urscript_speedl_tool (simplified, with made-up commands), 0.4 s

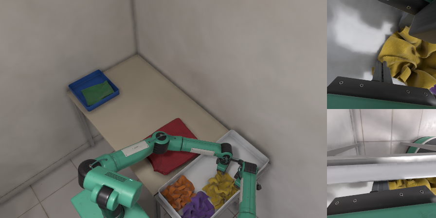R 434 1526 612, -7 100 -5, -64 -9 -76, 0. L 359 1524 699, 9 98 -16, -53 -9 -85, 2. Base. Camera 1543, 0 79 61, 100 0 0

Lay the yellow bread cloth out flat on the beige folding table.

right: speedl(in_tool([-0.002, 0.000, -0.003, -0.02, 0.00, 0.00]), a=5)
right: rq_move(247)
left: speedl(in_tool([0.000, 0.002, -0.005, -0.02, 0.00, 0.00]), a=5)
left: rq_move(248)
set_base([0.000, 0.000, 0.000])
